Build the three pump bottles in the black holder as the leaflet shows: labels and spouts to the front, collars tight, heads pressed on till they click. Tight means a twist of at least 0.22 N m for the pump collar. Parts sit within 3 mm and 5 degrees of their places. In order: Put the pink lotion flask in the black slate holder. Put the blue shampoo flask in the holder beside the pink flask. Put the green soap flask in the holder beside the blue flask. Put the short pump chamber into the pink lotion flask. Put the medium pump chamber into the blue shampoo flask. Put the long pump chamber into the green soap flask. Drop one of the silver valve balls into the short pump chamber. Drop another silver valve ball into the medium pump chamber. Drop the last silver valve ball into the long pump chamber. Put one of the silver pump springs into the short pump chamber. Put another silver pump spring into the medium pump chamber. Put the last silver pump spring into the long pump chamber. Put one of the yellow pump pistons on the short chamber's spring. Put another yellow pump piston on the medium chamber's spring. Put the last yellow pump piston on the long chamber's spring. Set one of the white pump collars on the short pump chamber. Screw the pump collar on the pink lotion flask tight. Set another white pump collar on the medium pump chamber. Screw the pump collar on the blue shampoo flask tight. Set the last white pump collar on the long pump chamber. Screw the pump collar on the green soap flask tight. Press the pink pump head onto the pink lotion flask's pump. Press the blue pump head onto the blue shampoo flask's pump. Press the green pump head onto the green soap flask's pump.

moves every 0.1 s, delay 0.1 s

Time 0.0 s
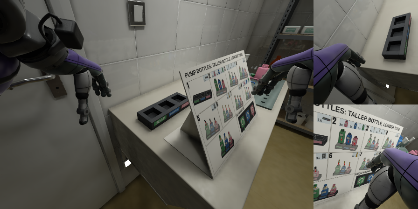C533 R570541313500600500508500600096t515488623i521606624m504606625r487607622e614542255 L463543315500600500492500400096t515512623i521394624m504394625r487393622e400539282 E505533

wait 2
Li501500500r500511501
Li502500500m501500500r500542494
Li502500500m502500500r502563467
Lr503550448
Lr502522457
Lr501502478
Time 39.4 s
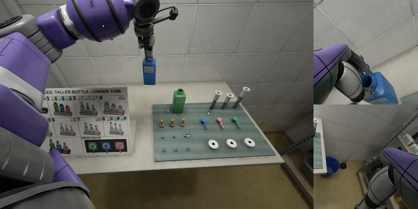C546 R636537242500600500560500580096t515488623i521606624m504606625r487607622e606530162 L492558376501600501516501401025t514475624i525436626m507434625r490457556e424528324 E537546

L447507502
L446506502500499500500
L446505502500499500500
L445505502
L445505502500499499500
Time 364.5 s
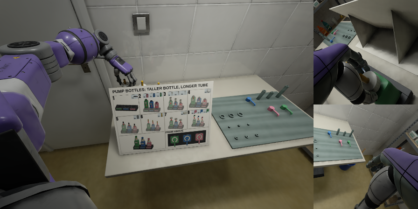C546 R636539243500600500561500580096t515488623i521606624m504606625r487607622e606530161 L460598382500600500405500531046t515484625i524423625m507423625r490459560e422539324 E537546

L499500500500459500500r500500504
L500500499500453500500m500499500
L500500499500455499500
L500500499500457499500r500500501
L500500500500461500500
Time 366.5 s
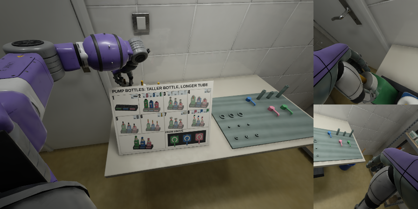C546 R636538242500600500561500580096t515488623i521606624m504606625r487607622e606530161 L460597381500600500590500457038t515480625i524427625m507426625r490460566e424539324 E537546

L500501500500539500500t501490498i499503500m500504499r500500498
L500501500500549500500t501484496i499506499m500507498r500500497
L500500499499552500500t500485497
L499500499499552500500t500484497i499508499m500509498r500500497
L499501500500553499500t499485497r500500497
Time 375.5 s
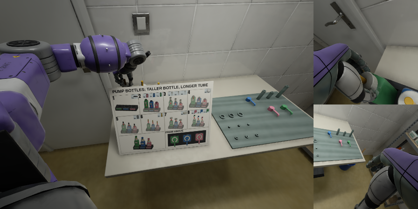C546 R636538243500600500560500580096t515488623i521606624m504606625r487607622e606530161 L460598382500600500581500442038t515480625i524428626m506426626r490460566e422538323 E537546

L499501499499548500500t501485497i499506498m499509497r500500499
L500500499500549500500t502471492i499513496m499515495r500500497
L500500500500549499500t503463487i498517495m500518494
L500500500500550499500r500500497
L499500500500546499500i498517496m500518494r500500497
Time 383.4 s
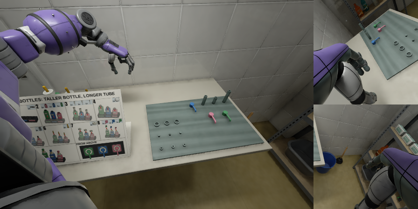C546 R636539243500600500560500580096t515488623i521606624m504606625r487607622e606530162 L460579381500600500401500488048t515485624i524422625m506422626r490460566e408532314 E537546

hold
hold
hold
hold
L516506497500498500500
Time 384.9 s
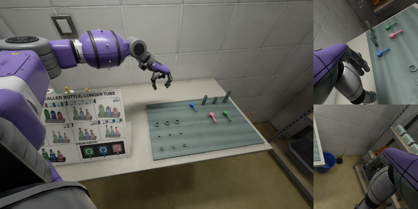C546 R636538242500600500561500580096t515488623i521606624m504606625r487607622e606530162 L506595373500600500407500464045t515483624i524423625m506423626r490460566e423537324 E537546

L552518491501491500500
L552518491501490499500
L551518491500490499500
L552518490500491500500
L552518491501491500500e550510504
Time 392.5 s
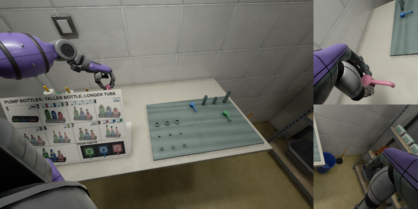C546 R636538243500600500561500580096t515488623i521606624m504606625r487607622e606530161 L438593371500600498428498431017t515471624i523438625m505439625r490457556e390530291 E537546

L448494504
L455495504
L466497503
L481498502
hold
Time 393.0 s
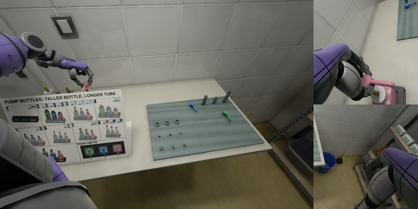C546 R636538243500600500561500580096t515488623i521606624m504606625r487607622e606530161 L412590373500600498428499431017t515471624i523438625m505439625r490457556e388531288 E537546

L500500500
L500500500
hold
hold
L500508501499500499500
L500516501499500498500
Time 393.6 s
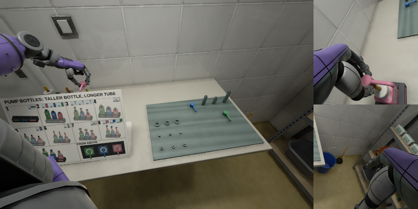C546 R636538243500600500561500580096t515488623i521606624m504606625r487607622e606530162 L411590373500600498428498431017t515471624i523438625m505439625r490457556e388531288 E537546

L500516501e501507502
L500511500t501475491i498514495
L500505500
hold
hold
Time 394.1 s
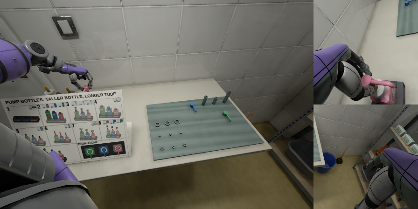C546 R636539243500600500561500580096t515488623i521606624m504606625r487607622e606530162 L411597374502600497428499431017t514471624i524438625m505439625r490457556e389533289 E537546

hold
hold
hold
L500504500
L500507500
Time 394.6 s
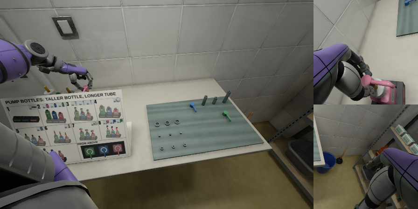C546 R636539243500600500561500580096t515488623i521606624m504606625r487607622e606530162 L411597374502600497428499431017t514471624i524438625m505439625r490457556e389533289 E537546

L500509500
L500510500
hold
L499506500
hold
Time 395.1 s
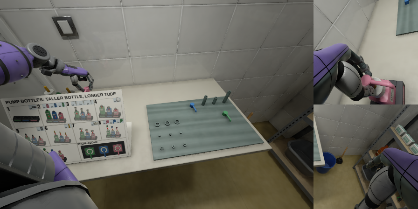C546 R636539243500600500561500580096t515488623i521606624m504606625r487607622e606530162 L411599374502600497428499431017t514471624i524439625m505439625r490457556e389533290 E537546

hold
hold
hold
hold
L500502499t503475491m500512495
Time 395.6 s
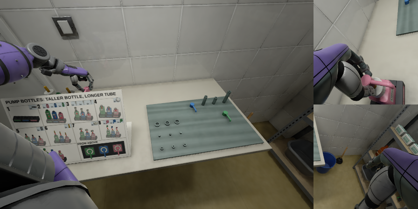C546 R636539243500600500561500580096t515488623i521606624m504606625r487607622e606530162 L411599374502600497428499431017t514471624i524439625m505439625r490457556e389533290 E537546

L500498499
L499495500
L500493500
hold
L500498500
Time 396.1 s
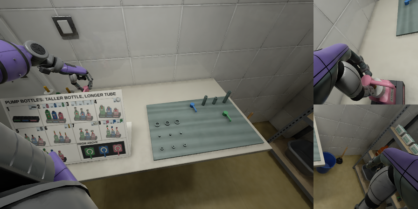C546 R636539243500600500561500580096t515488623i521606624m504606625r487607622e606530161 L411598374501600497428499431017t514471624i524439625m505439625r490457556e389533289 E537546

hold
hold
hold
L501502499500499500500
L501505499
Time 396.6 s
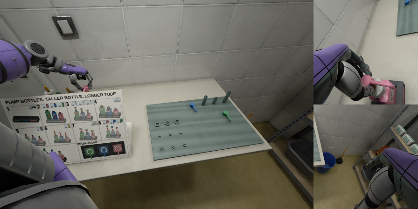C546 R636539243500600500561500580096t515488623i521606624m504606625r487607622e606530161 L411597374502600497428499431017t514471624i524439625m505439625r490457556e389533289 E537546

L501506499500499500500
L501504500
Lt504475491
L500502499
hold
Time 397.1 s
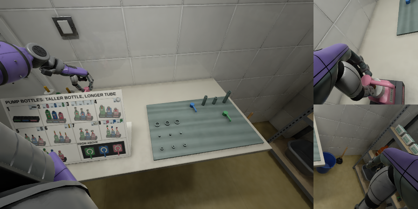C546 R636539243500600500561500580096t515488623i521606624m504606625r487607622e606530162 L411599374502600497429499430017t514471624i524439625m505439625r490457556e389533289 E537546

hold
hold
hold
Lt503479493i498511496m500510496
Lt501492498i499504499m500504499
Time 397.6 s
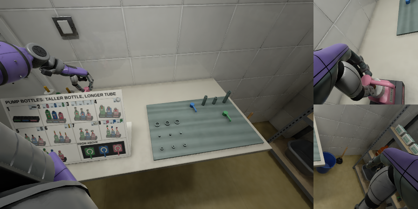C546 R636539243500600500561500580096t515488623i521606624m504606625r487607622e606530162 L411599374502600497429499430017t514471624i524439625m505439625r490457556e389533289 E537546

Lt500501500i500499500m500499500
Lt500501500
Lt500501500i500498500m500498500
L500501500t500502500i500498500m500498500
Lt500504500i500495500m500494500r500500501
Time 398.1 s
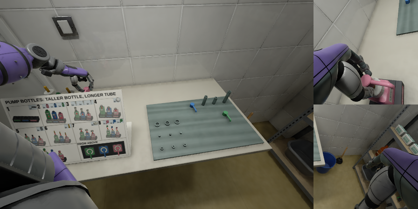C546 R636539243500600500561500580096t515488623i521606624m504606625r487607622e606530161 L411599373502600497429499430022t514473624i524436625m505437626r490457556e389533289 E537546

Lt501509500i500490500m500489500r500502505
Li500489500m501489500r500503506
Lr500502507
hold
Lr500500503
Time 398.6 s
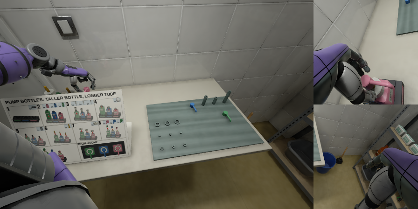C546 R636539243500600500561500580096t515488623i521606624m504606625r487607622e606530161 L411600373502600497429499430043t515482624i524424625m506424626r490460563e389533289 E537546

Lr500500502
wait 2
L500499500
L500497500
L500492500
L500487500
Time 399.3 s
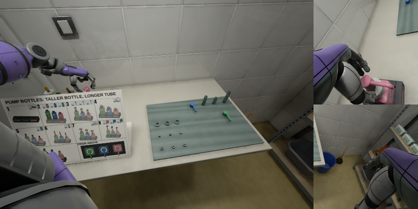C546 R636539243500600500561500580096t515488623i521606624m504606625r487607622e606530161 L411598373502600497429499430044t515483624i524424625m506424626r490460566e389533289 E537546

L500490500
hold
L499499500
L499500500
L501499500
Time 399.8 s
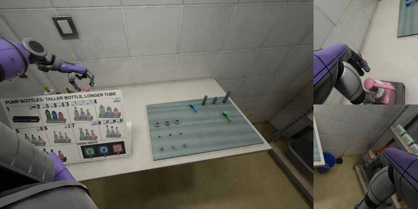C546 R636539243500600500561500580096t515488623i521606624m504606625r487607622e606530161 L411595374502600497429499430044t515483624i524424625m506424626r490460566e389533288 E537546

L512493501
L526486501m500499500
L541489502
L549499503500501500500
L554506503
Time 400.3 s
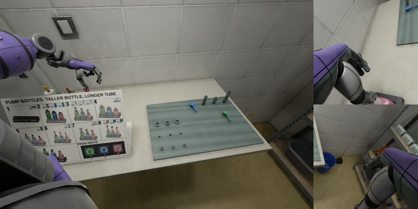C546 R636539243500600500561500580096t515488623i521606624m504606625r487607622e606530162 L425591374501600497429499430044t515483624i524424625m506423626r490460566e389531289 E537546

L553510503500501500500
L553511503501501500500
L555511502501501500500
L553510502501501500500
L553509503
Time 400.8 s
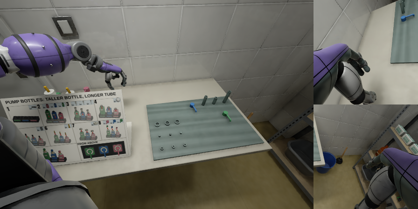C546 R636539243500600500561500580096t515488623i521606624m504606625r487607622e606530162 L454597376501600497427499431044t515483624i524424625m506423626r490460566e395531300 E537546

L555509503501502500500
L553510502
L554511502
L554512502500501500500
L553512503501501500500
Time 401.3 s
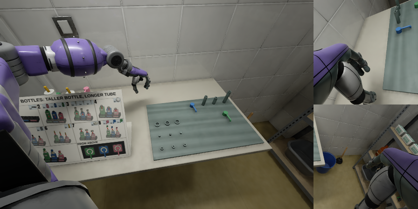C546 R636539243500600500561500580096t515488623i521606624m504606625r487607622e606530162 L484602377500600498426499433044t515483624i524424625m506423626r490460566e408535314 E537546

L552512503501501500500
L552513502e538507522
L552513503501501500500
L553512503
L553512502501501499500
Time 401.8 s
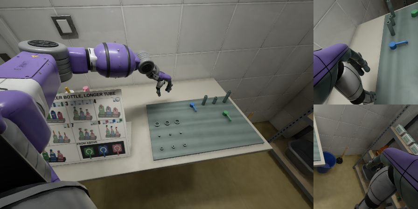C546 R636539242500600500561500580096t515488623i521606624m504606625r487607622e606530162 L510608378500600498425499434044t515483624i524424625m506423626r490460566e429540327 E537546

L553514502501501500500
L553514503501501500500
L553513503e552509504
L552513503501501500500e554509500
L546511503e549509496
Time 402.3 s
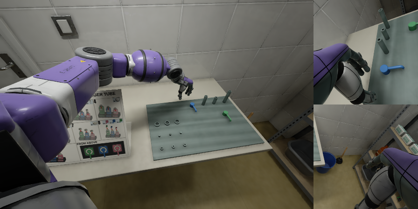C546 R636538242500600500561500580096t515488623i521606624m504606625r487607622e606530162 L542616380500600499423499436044t515483624i524424625m506423626r490460566e456546332 E537546

L534510502
L519506501
hold
hold
hold
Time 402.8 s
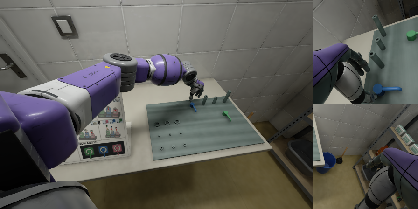C546 R636538243500600500560500580096t515488623i521606624m504606625r487607622e606530162 L555619380500600499423500436044t515483624i524424625m506423626r490460566e473550330 E537546

L500509500
L500518500501500500500
L499521500
L499520500
L500517500
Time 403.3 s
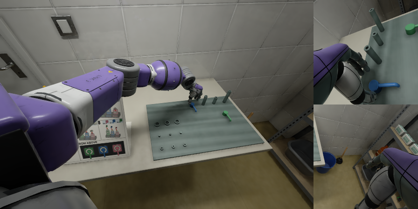C546 R636538242500600500561500580096t515488623i521606624m504606625r487607622e606530162 L554626380500600500423500436044t515483624i524424625m506423626r490460566e475553329 E537546

L500515500t500497500i500503500m500503500
L500512500t500495500i500505500m500506500
L499511500i500505500
Lt500496500i500505500m500506500
L500502500t500496500i500505500m500506500
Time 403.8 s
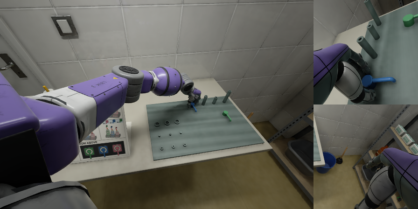C546 R636538242500600500561500580096t515488623i521606624m504606625r487607622e606530162 L554633380500600500423500436036t515479624i524428625m506428626r490460566e477557327 E537546

Lt500496500i500505500m500506500
Lt500496500i500505500m500506500
Lt500496500i500505500m500506500
Lt500496500i500505500m500506500
Lt499500500i500503500m500506500
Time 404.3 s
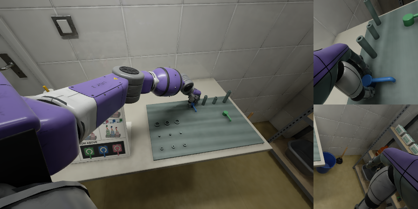C546 R636538242500600500561500580096t515488623i521606624m504606625r487607622e606530162 L554634380500600500423500436021t515473625i524436626m506438626r490460566e478558327 E537546

Lt500494498i499502499m500503498
L500499500t501484495i499506497m500506496r500500498
L500492500t503474491i498510496m499509494r500500497
L500484500t502474491i498512496m499511494
L501482500t502476492m499511495r500500497
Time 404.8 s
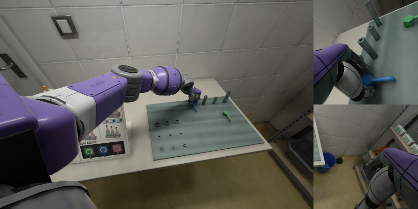C546 R636538242500600500561500580096t515488623i521606624m504606625r487607622e606530162 L554631380500600500423500436017t515471624i524437625m506440625r490460564e477557327 E537546

L500485500r500500497
L500492500
Lr500499497e500495502
hold
hold
